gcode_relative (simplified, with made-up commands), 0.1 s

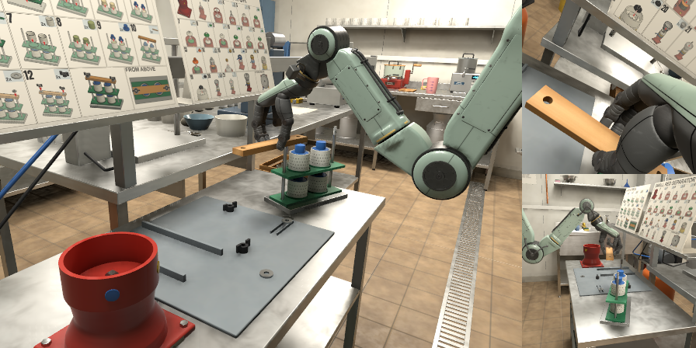R 565 -185 226, 1 0 -100, 84 -55 0, 30, tips 20 32 149, 31 81 150, 9 81 150, -13 51 68. Base. Camera 424 715 442, 17 -93 -31, -98 -19 4

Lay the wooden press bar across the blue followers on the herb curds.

G91 G1 X-8.0 Y-20.3 Z8.9 A0.0 B0.0 C-1.1 S15.5
